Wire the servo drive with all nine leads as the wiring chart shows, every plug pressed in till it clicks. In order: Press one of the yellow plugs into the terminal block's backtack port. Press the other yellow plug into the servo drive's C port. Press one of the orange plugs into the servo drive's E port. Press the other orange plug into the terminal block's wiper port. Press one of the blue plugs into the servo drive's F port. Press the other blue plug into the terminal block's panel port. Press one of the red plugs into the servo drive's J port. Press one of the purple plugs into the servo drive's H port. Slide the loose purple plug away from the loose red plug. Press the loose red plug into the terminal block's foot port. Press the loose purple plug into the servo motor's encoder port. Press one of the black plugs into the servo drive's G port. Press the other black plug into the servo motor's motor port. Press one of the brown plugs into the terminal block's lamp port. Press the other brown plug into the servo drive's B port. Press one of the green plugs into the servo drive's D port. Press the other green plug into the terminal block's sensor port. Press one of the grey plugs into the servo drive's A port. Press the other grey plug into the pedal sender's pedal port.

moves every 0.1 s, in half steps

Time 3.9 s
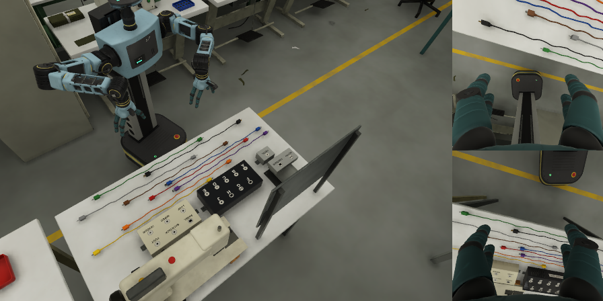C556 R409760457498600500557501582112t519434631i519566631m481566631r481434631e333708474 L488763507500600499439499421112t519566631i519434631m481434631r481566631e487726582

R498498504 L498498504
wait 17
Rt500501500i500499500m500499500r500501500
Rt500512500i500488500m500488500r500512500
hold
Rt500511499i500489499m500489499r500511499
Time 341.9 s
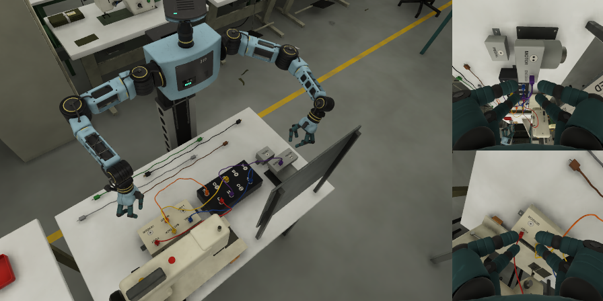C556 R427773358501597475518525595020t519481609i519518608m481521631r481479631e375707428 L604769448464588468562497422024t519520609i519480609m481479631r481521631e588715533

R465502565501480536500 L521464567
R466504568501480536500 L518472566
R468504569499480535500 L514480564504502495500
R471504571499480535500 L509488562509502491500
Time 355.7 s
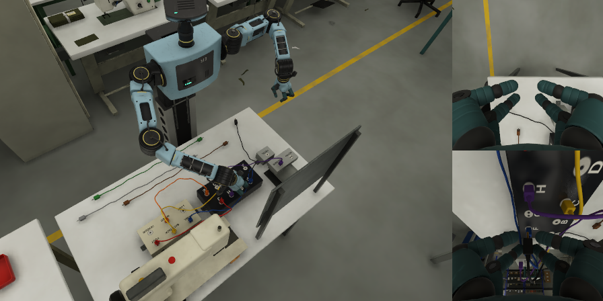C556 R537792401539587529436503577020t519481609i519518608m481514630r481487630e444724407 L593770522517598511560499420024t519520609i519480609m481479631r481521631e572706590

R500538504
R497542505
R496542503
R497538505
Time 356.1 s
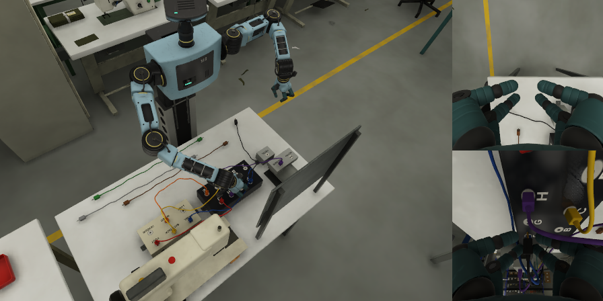C556 R537798401539587529436503577020t519481609i519518608m481514630r481487630e446728409 L593770521517598511560499420024t519520609i519480609m481479631r481521631e572706590

R498532504
R497524505
R498514504
hold
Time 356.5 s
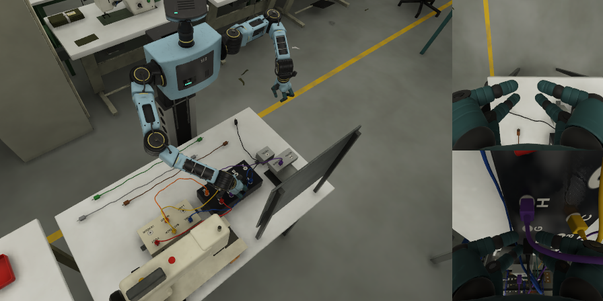C556 R537803402539587529436503577020t519481609i519518608m481514630r481487630e447730410 L593770522517598511560499420024t519520609i519480609m481479631r481521631e572706590

hold
R497500501
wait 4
R499500502
hold
hold
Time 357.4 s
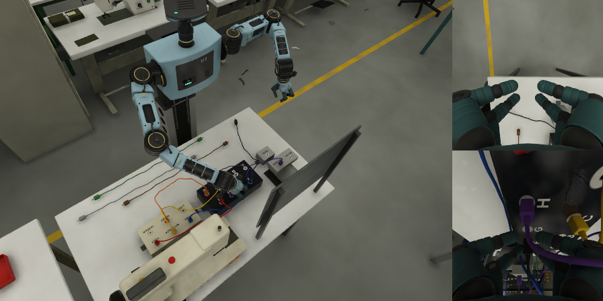C556 R538803402539587529436503577020t519481609i519518608m481514630r481487630e447730410 L593770522517598511560499420024t519520609i519480609m481479631r481521631e572706590

R497502501
hold
hold
R498500499
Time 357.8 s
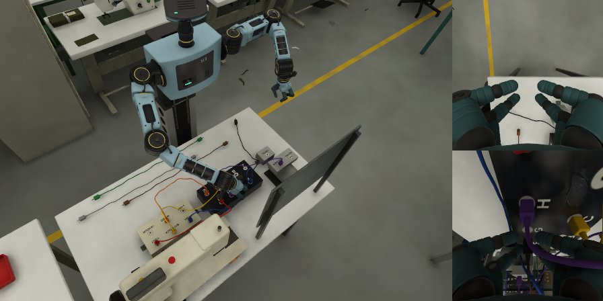C556 R538804402539587529436503577020t519481609i519518608m481514630r481487630e448730410 L593770521517598511560499420024t519520609i519480609m481479631r481521631e572706590

R497502501
hold
R497502501
hold
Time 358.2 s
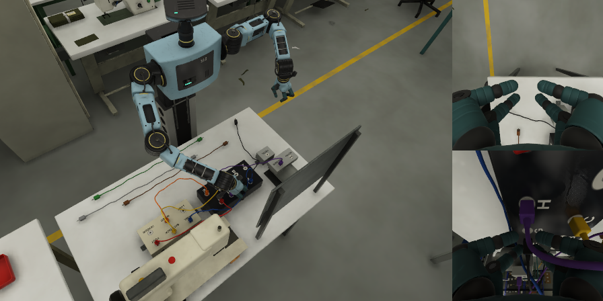C556 R538804402539587529436503577020t519481609i519518608m481514630r481487630e448731411 L593770522517598511560499420024t519520609i519480609m481479631r481521631e572706590

R496500498
R495500497
R493502497
R493502497
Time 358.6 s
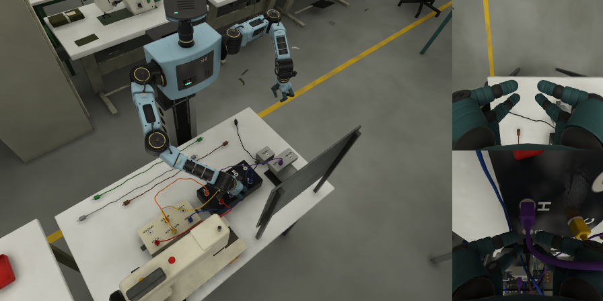C556 R537804402539587529436503577020t519481609i519518608m481514630r481487630e448731411 L593770522517598511560499420024t519520609i519480609m481479631r481521631e572706590

R493502497
R493500497
R493500497
R491502496
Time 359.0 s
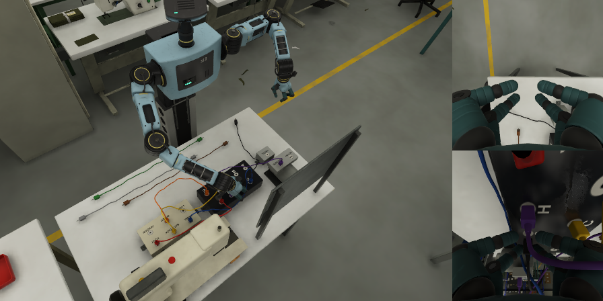C556 R537805401539587529436503577020t519481609i519518608m481514630r481487630e447731411 L593770522517598511560499420024t519520609i519480609m481479631r481521631e572706590

hold
hold
R496500500
hold
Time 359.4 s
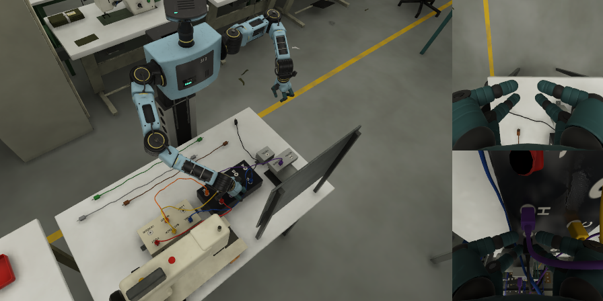C556 R536805401539587529436503577020t519481609i519518608m481514630r481487630e447731411 L593770522517598511560499420024t519520609i519480609m481479631r481521631e572706590

hold
hold
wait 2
R497496501
R497494501
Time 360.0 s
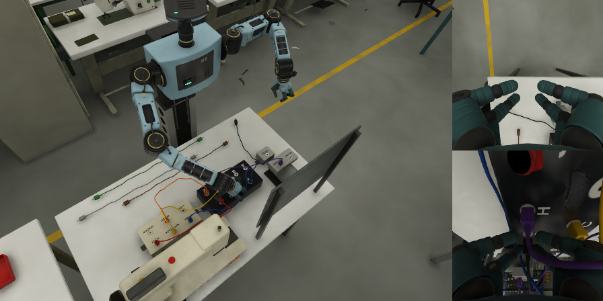C556 R536805401539587529436503577020t519481609i519518608m481514630r481487630e447731410 L593770522517598511560499420024t519520609i519480609m481479631r481521631e572706590

R498496504504500495500
R498498504510500489500
R498500504511500485500
R499500502512500484500
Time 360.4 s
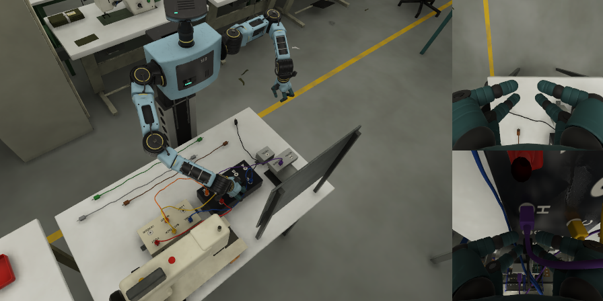C556 R536804401543584532436503577020t519481609i519518608m481514630r481487630e446732411 L593770522517598511560499420024t519520609i519480609m481479631r481521631e572706590

hold
R497500501505500494500
hold
hold
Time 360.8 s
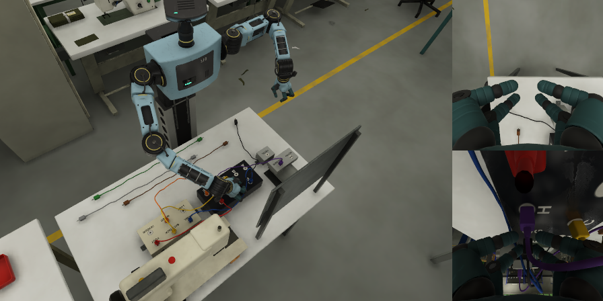C556 R537804401547581535436503577020t519481609i519518608m481514630r481487630e445734411 L593770522517598511560499420024t519520609i519480609m481479631r481521631e572706590

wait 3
R497500501
R499502502
hold
R499504502
hold
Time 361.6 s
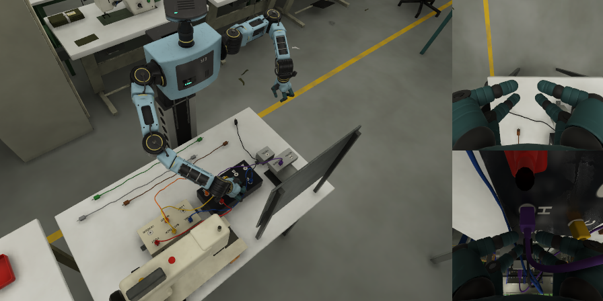C556 R537805401547581535436503577020t519481609i519518608m481514630r481487630e445734411 L593770522517598511560499420024t519520609i519480609m481479631r481521631e572706590

R499504502
R497504501
R497504501
R497504501
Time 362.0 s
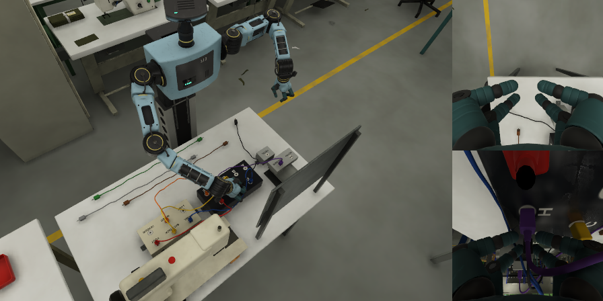C556 R537805402547581535436503577020t519481609i519518608m481514630r481487630e446735412 L593770522517598511560499420024t519520609i519480609m481479631r481521631e572706590

hold
hold
R496502500
R495502497
